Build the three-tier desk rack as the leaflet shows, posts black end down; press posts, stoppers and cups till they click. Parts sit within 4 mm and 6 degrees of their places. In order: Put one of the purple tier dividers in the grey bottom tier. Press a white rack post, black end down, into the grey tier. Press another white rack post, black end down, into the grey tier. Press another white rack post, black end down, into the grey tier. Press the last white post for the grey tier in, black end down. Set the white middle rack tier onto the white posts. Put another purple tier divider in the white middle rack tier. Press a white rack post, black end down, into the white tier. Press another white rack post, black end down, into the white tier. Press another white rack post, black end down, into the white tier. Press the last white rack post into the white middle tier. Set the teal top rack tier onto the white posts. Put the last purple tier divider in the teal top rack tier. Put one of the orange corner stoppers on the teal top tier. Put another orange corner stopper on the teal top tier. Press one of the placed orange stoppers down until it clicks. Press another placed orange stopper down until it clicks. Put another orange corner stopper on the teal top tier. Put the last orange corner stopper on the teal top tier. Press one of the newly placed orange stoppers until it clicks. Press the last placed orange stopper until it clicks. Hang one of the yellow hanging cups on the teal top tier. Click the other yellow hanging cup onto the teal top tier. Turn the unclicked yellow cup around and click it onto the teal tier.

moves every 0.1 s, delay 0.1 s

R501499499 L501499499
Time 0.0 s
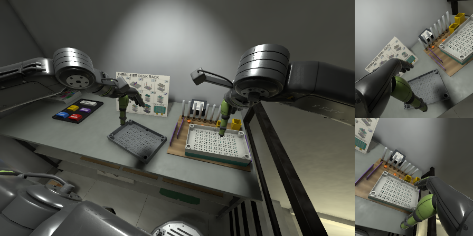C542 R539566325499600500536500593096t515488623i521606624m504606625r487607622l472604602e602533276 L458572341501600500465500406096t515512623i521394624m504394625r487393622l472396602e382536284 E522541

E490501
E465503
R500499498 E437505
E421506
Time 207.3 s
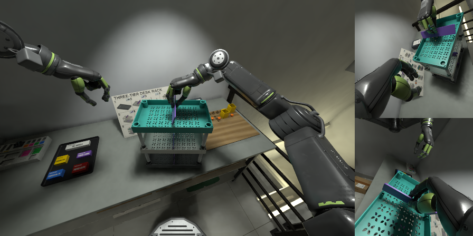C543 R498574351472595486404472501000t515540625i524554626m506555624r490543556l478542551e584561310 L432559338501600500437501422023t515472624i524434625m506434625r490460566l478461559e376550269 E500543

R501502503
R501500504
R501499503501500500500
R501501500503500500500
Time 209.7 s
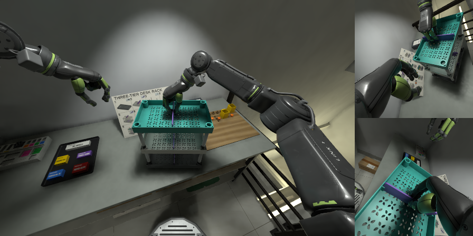C543 R496583352501600493400501499000t514540625i523554626m506554625r490543556l478542551e576555313 L432560338501600500437501422023t515472624i524434625m506434625r490460566l478461559e376550269 E500543

hold
Rt500504499i500497499m500498499
Rt500499500i500499500m500499500
Rt500498500i500502500m500502500
Rt500496500i500505500m500505500
Rt500490499i501511499m500512500r500499502l500499501
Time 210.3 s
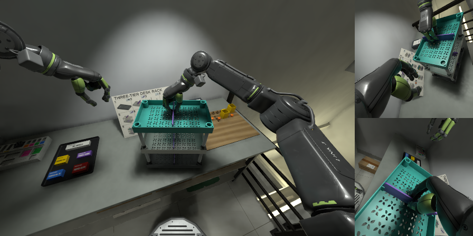C543 R496584352501600492400501499004t514537625i523556626m506556625r490543556l478542551e576555313 L432560338501600500437501422023t515472624i524434625m506434625r490460566l478461559e376550269 E500543

Rt500489500i500511500r500497503l501498505
Ri500507500r500499505l500499503
Rt501497500r500499503l501499506
Rr500500502l500499504
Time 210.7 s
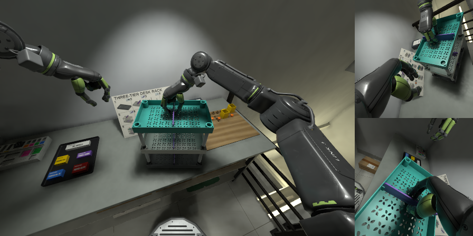C543 R496584352501600492400501499024t515527625i524566625m506567625r490541560l478540555e576555313 L432560338501600500437501422023t515472624i524434625m506434625r490460566l478461559e376550269 E500543

Rr500500502
R501496499r500500502l500500502
R501492499r500500502
R502485499r500500502l501500501
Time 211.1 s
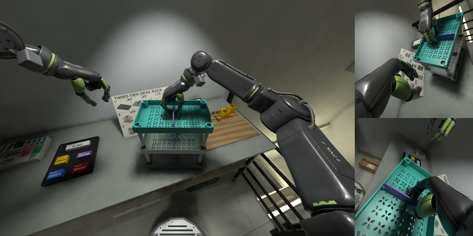C543 R496582352501600492400501499024t515527624i524566625m506567625r490541563l478540559e576554313 L432560338501600500437501422023t515472624i524434625m506434625r490460566l478461559e376550269 E500543

R504478499500501500500r500500502 L502499499500499500500
R509476497500503500500r500500502e505485498 L506499501500496500500
R517480495500506500500 L511499503500492500500
R526485494501509500500 L515500506500488500500
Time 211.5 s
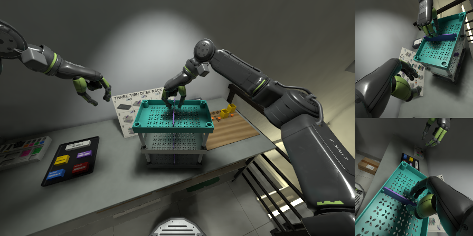C543 R500573351501600492400501504024t515527624i524566625m506567625r490541565l479540559e579549312 L434559339501600500442501418023t515472624i524434625m506434625r490460566l478461559e378550271 E500543

R534491493501511500500 L519500509500485500500
R539495492501512500500 L521501510501483501500
R539496491501513500500 L521501510501482501500
R538495491501513499500 L521501510500482500500
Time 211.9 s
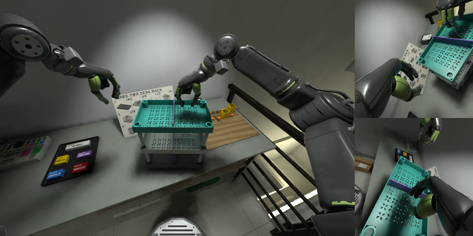C543 R515570349500600494402501522024t515527624i524566625m506567625r490541565l479540559e595549305 L442560344501600500464501407023t515472624i524434625m506434625r490460566l478461559e381548278 E500543

R538495491501512499500e532497480 L520501510500483500500
R537495492501512500500e532497477 L520501510500483500500
R536495492501513500500 L520502511500482500500
R537497491500513499500 L520504511500482500500
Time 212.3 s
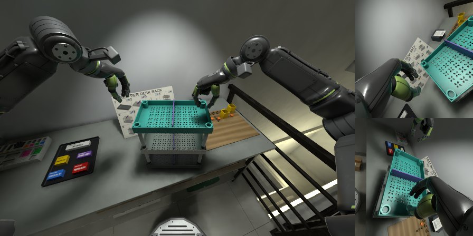C543 R531569346499600496409501541024t515527624i524566625m506567625r490541565l479540559e609548296 L450562349501600500490500400023t515472624i524434625m506434625r490460566l478461559e389546287 E500543

R537496491500512499500 L521504511501482500500
R537497491501512499500 L521505510500483500500
R536497492501513500500 L520505510500483500500
R537497492501513500500 L520505510500482501500
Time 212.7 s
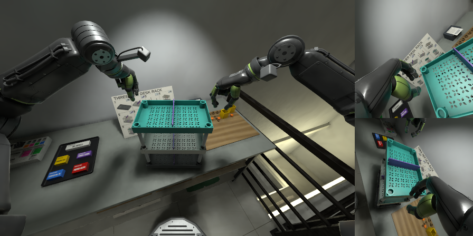C543 R547568343499600497418501557024t515527624i524566625m506567625r490541565l479540559e619549284 L459564354501600500517500401023t515472624i524434625m506434625r490460566l478461559e399544297 E500543

R538497492501512499500 L519505510500482501500e528490517
R537497492501512499500e516499474 L518504510500483500500e527484513
R533496491500511499500e514498475 L517504509500484500500e526485511
R526496492500509499500 L514503506501487500500e523487509
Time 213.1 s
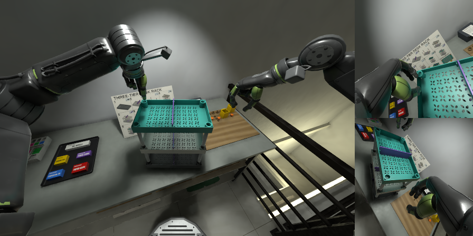C543 R563567340499600499430500571024t515527624i524566625m506567625r490541565l479540559e627549272 L467566359500600500542500409023t515472624i524434625m506434625r490460566l478461559e410537303 E500543

R517498494500507500500 L509502504501491500500e516489505
R508499497501504500500 L503501503500495500500
R502499498 L500500501
hold
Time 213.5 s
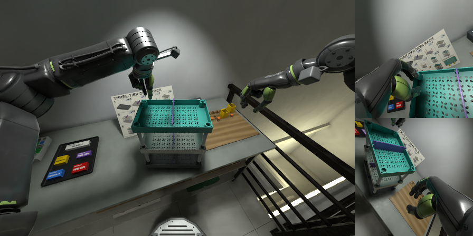C543 R568567339499600500435500576024t515527624i524566625m506567625r490541565l479540559e629549268 L470567361500600500550500413023t515472624i524434625m506434625r490460566l478461559e415535305 E500543

hold
hold
hold
R498499499 L499499498
R497498499 L498498498
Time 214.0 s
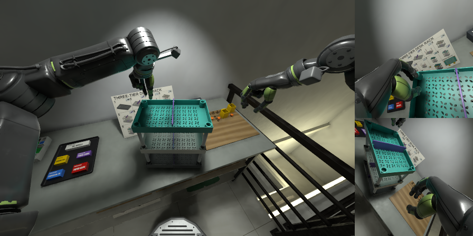C543 R568567339499600499435500576024t515527624i524566625m506567625r490541565l479540559e629549268 L470567361500600500550500413023t515472624i524434625m506434625r490460566l478461559e415535305 E500543

hold
hold
R499499499
hold
R499499499 B500499500
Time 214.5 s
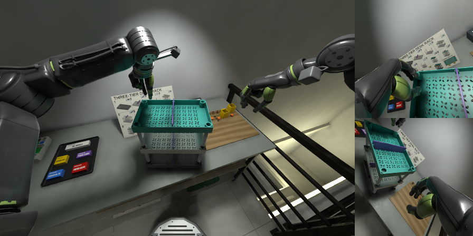C543 R568567339499600499435500576024t515527624i524566625m506567625r490541565l479540559e629549268 L470567361500600500550500413023t515472624i524434625m506434625r490460566l478461559e415535305 E500543

B502495501
B504488501
B506482502
B508476502
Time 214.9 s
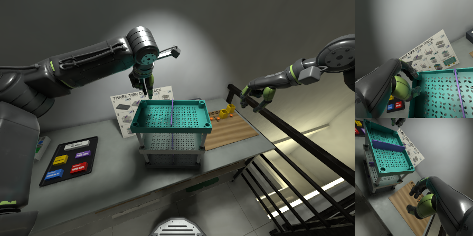C543 R568566339500600500435500576024t515527624i524566625m506567625r490541565l479540559e630549269 L470567361500600500550500413023t515472624i524434625m506434625r490460566l478461559e416535305 E500543

B509471503
B511466504
B513461504
B515456504
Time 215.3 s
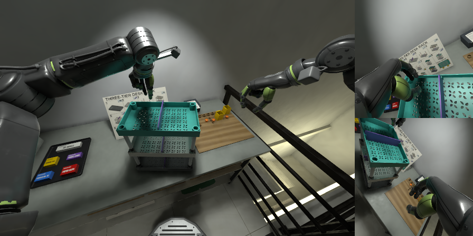C543 R568566339500600499435500576024t515527624i524566625m506567625r490541565l479540559e629549269 L470567361500600500550500413023t515472624i524434625m506434625r490460566l478461559e415535305 E500543

B516452505
B517448506
B518445506
B519443506
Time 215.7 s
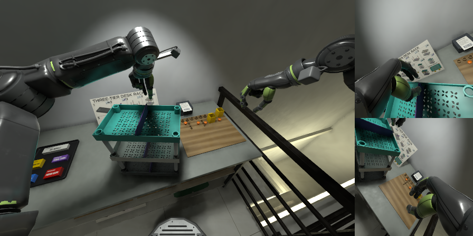C543 R568567339500600499435500576024t515527624i524566625m506567625r490541565l479540559e629549269 L470567361500600500550500413023t515472624i524434625m506434625r490460566l478461559e415535305 E500543

B519441506
B520439506
B520438506
B520438507
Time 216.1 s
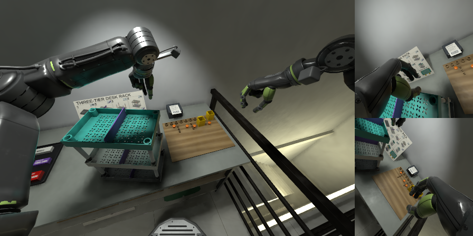C543 R568566339499600499435500576024t515527624i524566625m506567625r490541565l479540559e629549269 L470567361500600500550500413023t515472624i524434625m506434625r490460566l478461559e415535305 E500543

B520439507
B520440506
B520441506
B519443506
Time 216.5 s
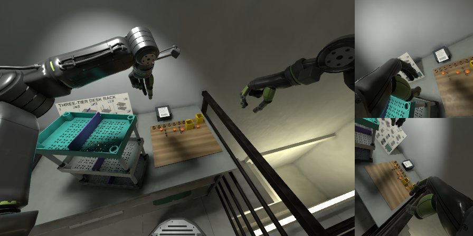C543 R567567339499600499435500576024t515527624i524566625m506567625r490541565l479540559e628549269 L469567361500600500550500413023t515472624i524434625m506434625r490460566l478461559e414535305 E500543

B518446506
B517449505
B515453505
B514457504
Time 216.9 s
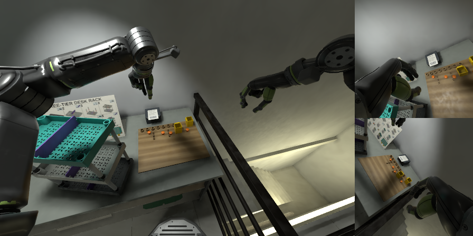C543 R567567339499600499435500576024t515527624i524566625m506567625r490541565l479540559e628549268 L469567360500600500550500413023t515472624i524434625m506434625r490460566l478461559e414535304 E500543

B512462504
B511467504
B509472503
B507478502
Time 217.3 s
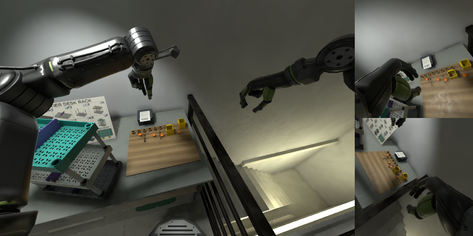C543 R567567339499600499435500576024t515527624i524566625m506567625r490541565l479540559e628549268 L469567360500600500550500413023t515472624i524434625m506434625r490460566l478461559e413535304 E500543

B505484502
B504490501
B502495500
hold
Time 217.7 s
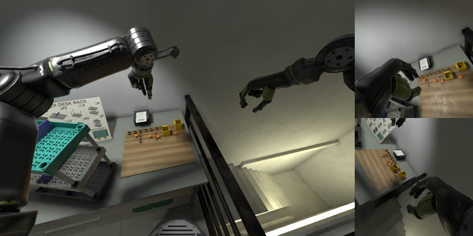C543 R567567339499600499435500576024t515527624i524566625m506567625r490541565l479540559e628549268 L469567360500600500550500413023t515472624i524434625m506434625r490460566l478461559e413535304 E500543

hold
hold
hold
hold
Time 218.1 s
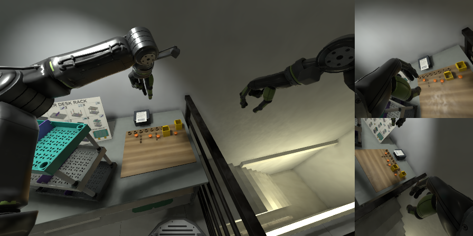C543 R568566339500600500435500576024t515527624i524566625m506567625r490541565l479540559e629549269 L470567361500600500550500413023t515472624i524434625m506434625r490460566l478461559e415535305 E500543

hold
hold
hold
L498502502500498500500t500506500i500495500m500495500
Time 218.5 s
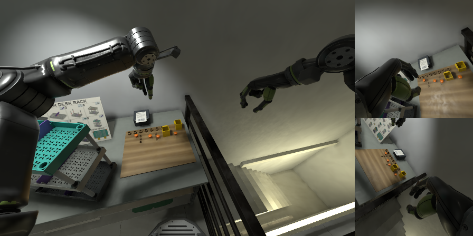C543 R568567339499600499435500576024t515527624i524566625m506567625r490541565l479540559e628549268 L469567361500600500550500413023t515472624i524434625m506434625r490460566l478461559e415535305 E500543

L498507506500495500500i500494500m500494500e506497502
L497515514500490500500e512496504
L496519520501486500500e516503507
L495522524501484500500e520511510
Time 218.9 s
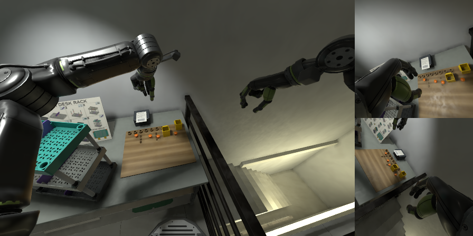C543 R568567339499600499435500576024t515527624i524566625m506567625r490541565l479540559e629549269 L469573367500600500561500421034t515478624i524428625m506428625r490460566l478461559e419534307 E500543

L494524525501484500500e521513510
L493528523500485500500e520516509
L494532520501487499500e519518509
L495540514501491500500e514521507
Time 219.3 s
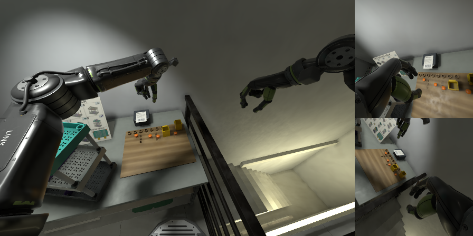C543 R568567339499600499435500576024t515527624i524566625m506567625r490541565l479540559e628549268 L466586377500600500577500437035t515478624i524428625m506428625r490460566l478461559e427541310 E500543

L497546507501495500500e508524505
L498549504e504526503
L498550503e505526503
L499552502e507531502
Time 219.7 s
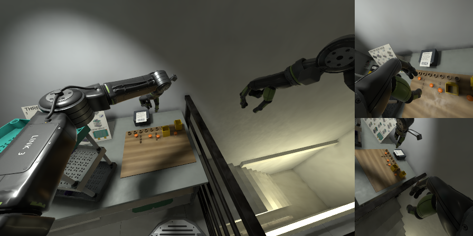C543 R568567339499600500435500576024t515527624i524566625m506567625r490541565l479540559e629549268 L466607380500600500580500440035t515478624i524428625m506428625r490460566l478461559e430552312 E500543

L499553501e509535502
L499554501e511533501
L499553500e511530499
L499552499e513529498
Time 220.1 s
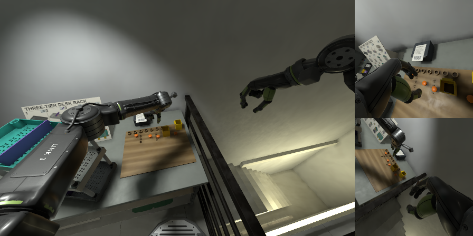C543 R568567339499600499435500576024t515527624i524566625m506567625r490541565l479540559e629549268 L466631381500600500580500440035t515478624i524428625m506428625r490460566l478461559e433566312 E500543

L500549499e515527497
L499543499
L499536500
L498525500
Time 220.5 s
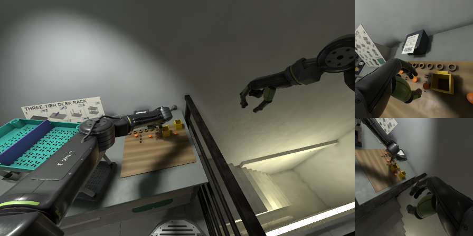C543 R568566339499600499435500576024t515527624i524566625m506567625r490541565l479540559e628549268 L466651381500600500580500440035t515478624i524428625m506428625r490460566l478461559e439576310 E500543

L499516499
L498507499
hold
hold
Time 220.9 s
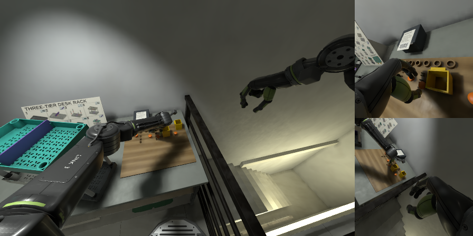C543 R567566339499600499435500576024t515527624i524566625m506567625r490541565l479540559e628549268 L465655382500600501580500440035t515478624i524428625m506428625r490460566l478461559e441579310 E500543

hold
L500501499
L501504499
L501508498
L500511498500499500500
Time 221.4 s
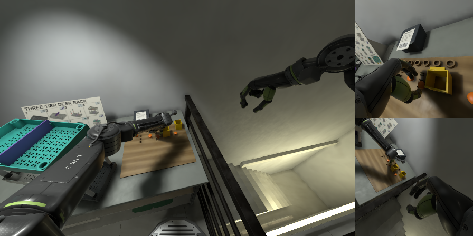C543 R568566339499600499435500576024t515527624i524566625m506567625r490541565l479540559e628549268 L466657382500600501580500440035t515478624i524428625m506428625r490460566l478461559e442580309 E500543

L499513498
L499513498
L498509499
L499505499
